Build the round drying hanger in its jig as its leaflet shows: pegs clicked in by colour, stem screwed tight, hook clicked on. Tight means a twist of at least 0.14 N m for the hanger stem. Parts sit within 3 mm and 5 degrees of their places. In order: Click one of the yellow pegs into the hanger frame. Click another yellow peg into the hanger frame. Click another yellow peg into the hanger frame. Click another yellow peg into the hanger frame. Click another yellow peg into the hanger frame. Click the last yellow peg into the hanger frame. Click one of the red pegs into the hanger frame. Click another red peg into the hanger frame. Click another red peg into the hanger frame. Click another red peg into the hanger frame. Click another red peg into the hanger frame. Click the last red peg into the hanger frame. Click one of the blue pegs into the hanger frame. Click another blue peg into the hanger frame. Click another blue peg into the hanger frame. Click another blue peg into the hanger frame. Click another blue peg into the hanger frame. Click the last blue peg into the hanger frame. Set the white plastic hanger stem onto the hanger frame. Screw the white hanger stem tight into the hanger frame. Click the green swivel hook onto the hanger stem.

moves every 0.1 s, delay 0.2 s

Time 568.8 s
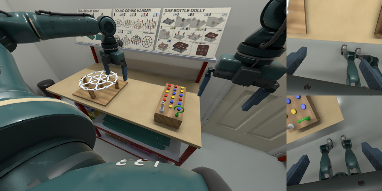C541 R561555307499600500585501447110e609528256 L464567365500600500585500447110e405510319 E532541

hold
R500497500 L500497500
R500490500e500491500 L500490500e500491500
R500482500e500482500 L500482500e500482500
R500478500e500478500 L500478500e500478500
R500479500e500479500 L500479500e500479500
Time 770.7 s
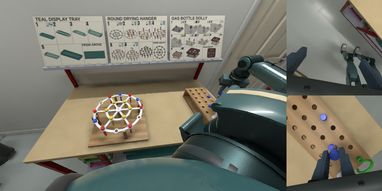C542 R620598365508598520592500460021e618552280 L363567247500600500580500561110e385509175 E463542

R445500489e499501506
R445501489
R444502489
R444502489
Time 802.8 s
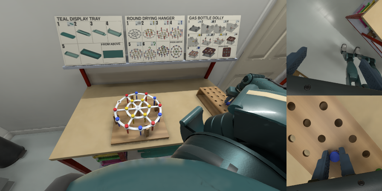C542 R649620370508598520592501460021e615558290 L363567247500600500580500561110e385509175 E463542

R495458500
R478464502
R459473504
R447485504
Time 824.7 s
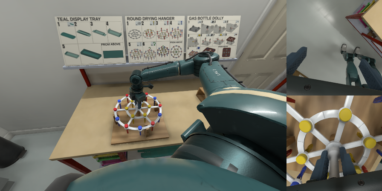C542 R491619359499600501549501413024e562542346 L363567247500600500580500561110e385509176 E463542

hold
hold
R502502502500501499514
R502502502500501499513
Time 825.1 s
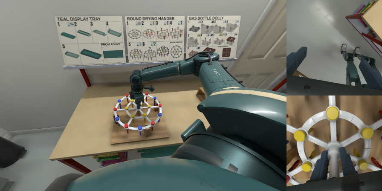C542 R492619359500600501529501404024e562542346 L363567247500600500580500561110e385509176 E463542

hold
hold
hold
R499498500
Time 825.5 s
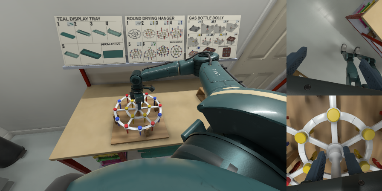C542 R492620359500600501528501404037e562542346 L363567247500600500580500561110e385509175 E463542

R499497501500497500500
R499497501500482501500
R500499501500465501500
R500500500500453500500e498497501
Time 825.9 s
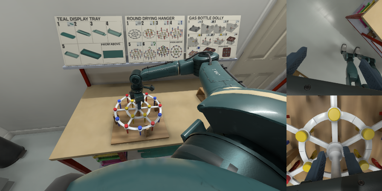C542 R492619359500600501539501408037e562542346 L363567247500600500580500561110e385509175 E463542

R500501500500447499500
R500500500500445500500
R501500500500443500500
R501500500500444500500e499498501
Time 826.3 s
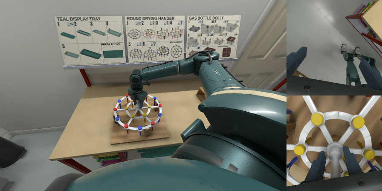C542 R492619359500600501586500449037e562541346 L363567247500600500580500561110e385509175 E463542

R500500500499444500500
R499499500499444500500
R500500501500445500500e499499501
R500500501500445500500
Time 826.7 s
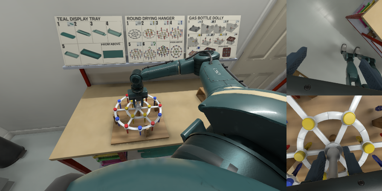C542 R492619359499600499595501530037e562541346 L363567247500600500580500561110e385509175 E463542

R500500500500444500500
R500501499500444500500e499499501
R500501499500444500500
R499500500500444500500
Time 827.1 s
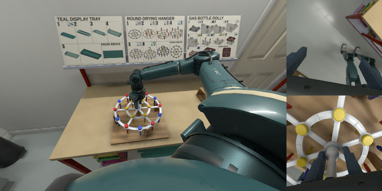C542 R492619359500600499543501590037e562542346 L363567247500600500580500561110e385509175 E463542

R500500500500445500500e499499501
R500500500500444500500
R500499500500444500500
R500500500500445500500e499499501
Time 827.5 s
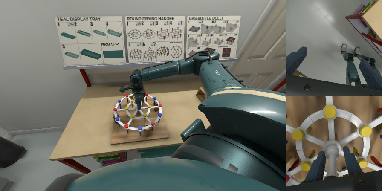C542 R492619359501600499463501593037e562541346 L363568247500600500580500561110e385509175 E463542

R500500500500444500500
R500500500500444500500
R500500500500445500500e499499500 Le501500500
R500500500500444500500
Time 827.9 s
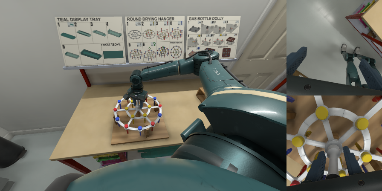C542 R492620359501600500406501535037e562541346 L363568247500600500580500561110e385509175 E463542

R499500500500444500500
R500500500500444500500e499498500 Le500500501
R500500501500446500500
R500500500500456500500
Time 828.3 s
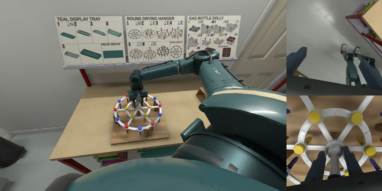C542 R492619359501600501411501455037e562541346 L363567247500600500580500561110e385509175 E463542

R501500500500468500500
R501500500500483500500
R500500500500494500500
hold
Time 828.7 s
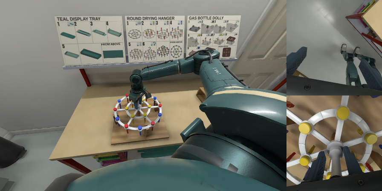C542 R492619359501600501451501413037e562540346 L363567247500600500580500561110e385509175 E463542

R500500500500500500494
hold
R500500500500501500494
hold
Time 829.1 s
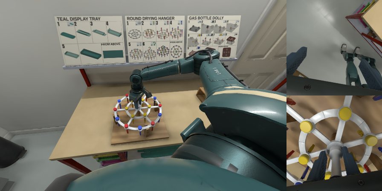C542 R492619359500600501452501412031e562540346 L363567247500600500580500561110e385509175 E463542

R501500502500500500494
hold
hold
R501501503500501499494
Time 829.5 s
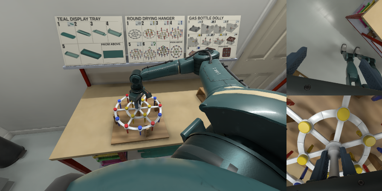C542 R491619359500600501452501412025e562540346 L363567247500600500580500561110e385509176 E463542

R502502503500504499500
R502502503501518500500
R502502503501535500500e501499499
R502502503501548500500
R501502502501555499500
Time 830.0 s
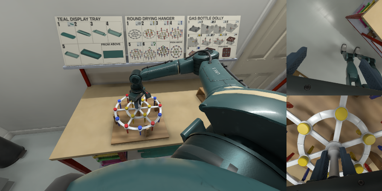C542 R492619359501600501443501418024e562541346 L363567247500600500580500561110e385509176 E463542

R501502502500557499500e499501501
R501502502500556500500
R502502502501556500500e500499501
R502502503501557499500
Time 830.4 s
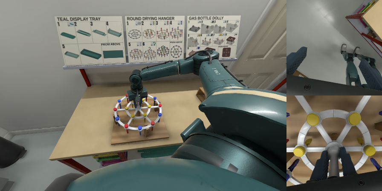C542 R492619359501600500401501488024e562541346 L363567247500600500580500561110e385509176 E463542

R501502503501557499500
R501502503501557500500e500501501
R501502503501557500500
R501502503500557500500
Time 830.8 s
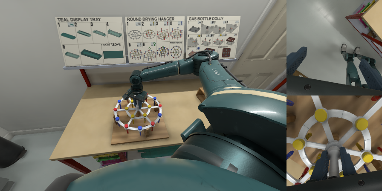C542 R492620359501600499418501557024e562542346 L363568247500600500580500561110e385509176 E463542

R501502503501557500500e501501500
R501502503501557500500
R501501503501557500500e500499501
R502501503501557500500
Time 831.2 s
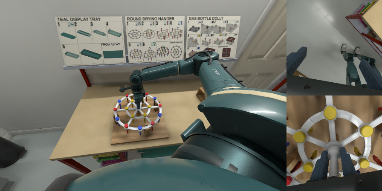C542 R492619359500600499486501599024e562542346 L363567247500600500580500561110e385509176 E463542

R502501503501557499500
R502501503501557499500e500499501
R502501503501557500500
R502501504501557499500
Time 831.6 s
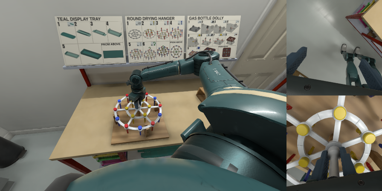C542 R492619358500600499571501570024e562541346 L363567247500600500580500561110e385509176 E463542

R502501504501557499500
R502501504501557500500e501499500
R502501504501557500500e500498500
R502501503501557499500e500499500
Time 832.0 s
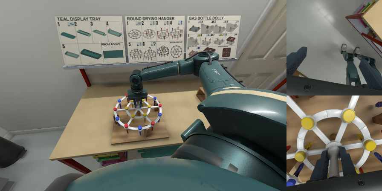C542 R492619359499600499600501506024e562542346 L363567247500600500580500561110e385509176 E463542

R502501503501557499500
R502501503501555499500
R502501503501546499500
R502501503501534500500e501499500
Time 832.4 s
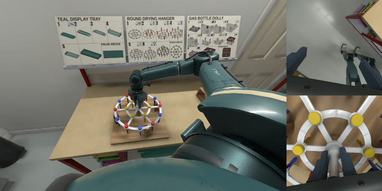C542 R491619359499600500572501431024e562542346 L363567247500600500580500561110e385509176 E463542

R502501503500519500500
hold
hold
hold
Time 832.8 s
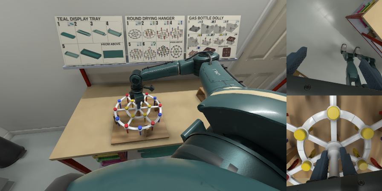C542 R491619359500600500529500404024e562542346 L363567247500600500580500561110e385509176 E463542

R502501503501501499514
R502501503501501499513
hold
hold
R502501502500500500500
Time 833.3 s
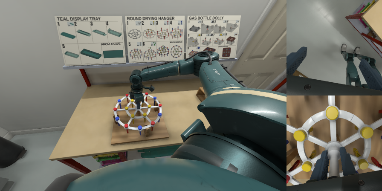C542 R491619359500600501528501404024e562542346 L363567247500600500580500561110e385509176 E463542

hold
R500500500
R499500501
R499500502500490500500
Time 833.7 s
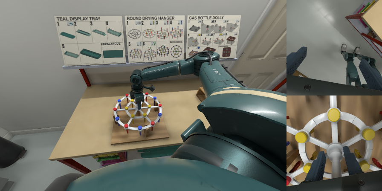C542 R492619359500600501528501404037e562542346 L363567247500600500580500561110e385509175 E463542

R500499501500473500500
R500499500500458500500
R500500499500450500500e499496501
R500500499500446500500
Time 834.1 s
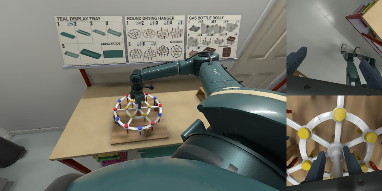C542 R492619360500600501553501415037e562542346 L363567247500600500580500561110e385509175 E463542

R499500500500444500500
R500500500500444500500
R500500500500445500500
R501500500500445499500e499497501
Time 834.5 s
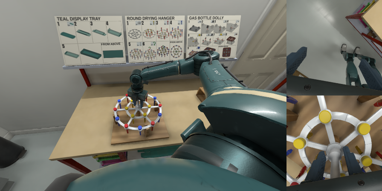C542 R492619359499600500595501469037e562542346 L363567247500600500580500561110e385509176 E463542

R501500500499444499500
R500500500499444500500
R500500500500444500500e499499501
R500500500500444500500
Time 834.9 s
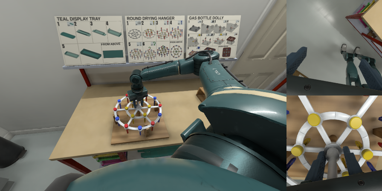C542 R492619359500600500588500548037e562541346 L363567247500600500580500561110e385509176 E463542

R499500500500443500500
R499501500500444500500e499500501
R499500500500444500500
R499499500500444500500
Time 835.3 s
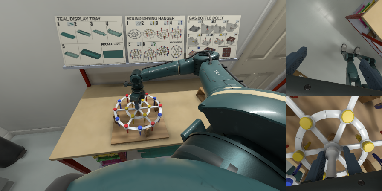C542 R492619359500600499523501597037e562542346 L363567247500600500580500561110e385509176 E463542

R500500500500444500500e499499501
R501500501499445500500
R500500500500444500500
R500501500500444500500e499498501
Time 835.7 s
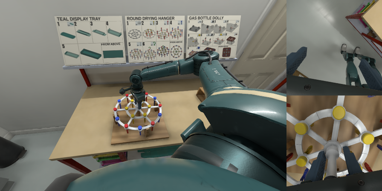C542 R492619359501600500444501583037e562541346 L363567247500600500580500561110e385509175 E463542

R500500500500444500500
R500500500500444500500
R501501500500444499500
R500500500500444500500e499497500 Le501500500
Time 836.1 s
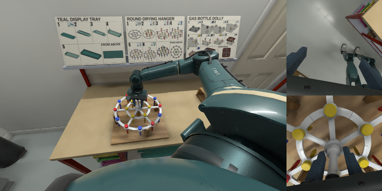C542 R492620360501600500401501515037e562541346 L363568247500600500580500561110e385509175 E463542

R500500500500444500500
R500500500500451500500
R500499501499462500500
R500499501500476500500
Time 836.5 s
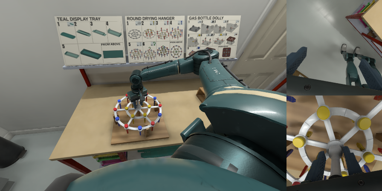C542 R492620360501600501422502437037e561540346 L363567247500600500580500561110e385508176 E463542

R500500500500489500500
hold
hold
R500500500500501500494
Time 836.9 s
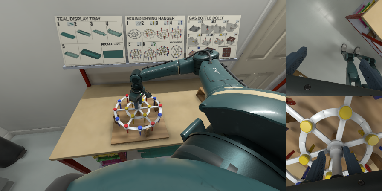C542 R492619360501600501452501412037e562541346 L363567247500600500580500561110e385508176 E463542

hold
R500500500500500500494
R501500501500500500494
R501500502500500500494
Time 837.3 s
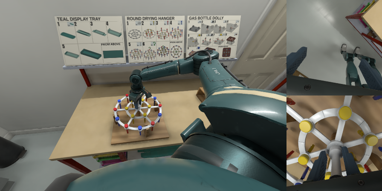C542 R492619359501600501452501412030e562541346 L363567247500600500580500561110e385508176 E463542

R502500503500500500494
hold
R502500504501501500494
R502501504501501499494
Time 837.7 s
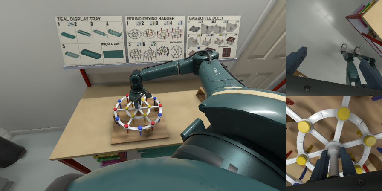C542 R491619359500600500453500412024e562541346 L363567247500600500580500561110e385508176 E463542

R502502504
R502502504501510500500
R502502504501527500500e500498500
R503501504501543499500e500497500 Le499504499
R503501504501552499500e500499500
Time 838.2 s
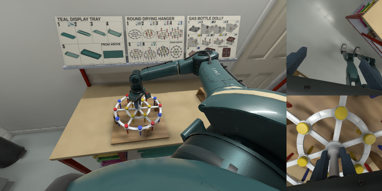C542 R491620359500600500443500418024e562541347 L363567247500600500580500561110e385508176 E463542

R503501504501556499500e501501500
R502501504501556499500
R502501504501557499500
R502501504501557499500e500501501
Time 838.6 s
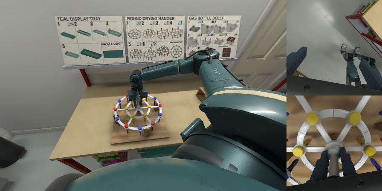C542 R492620359501600500401501488024e562541346 L363567247500600500580500561110e385509176 E463542

R502501504501557499500e500499500
R501501504501557499500e498500500
R501501504501557499500e498500501
R501501504501557499500e498500500
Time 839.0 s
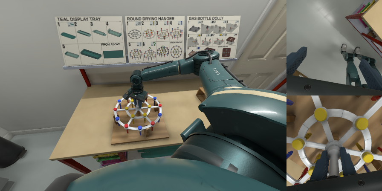C542 R492620359500600499418501557024e562541346 L363567247500600500580500561110e385509176 E463542

R500501504501557499500e499500500
R500501504501557500500e500501500
R500501504501558500500e499501500
R499501504501557500500e498500501
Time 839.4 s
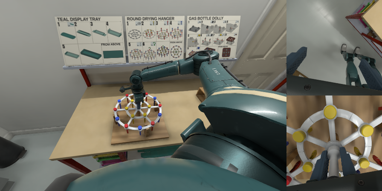C542 R492620359501600499497501600024e562541346 L363567247500600500580500561110e385509176 E463542

R499501505501557500500e499500500
R500501505501557500500e500501500
R500501506501558500500e500501500
R500501506501557500500e500500500
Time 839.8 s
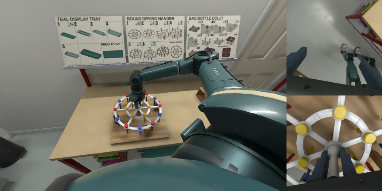C542 R492620358500600498564501577024e562541347 L363567247500600500580500561110e385509176 E463542

R500501506502557500500
R500501507502557499500
R500501507501557499500
R501501507502557500500e501499500
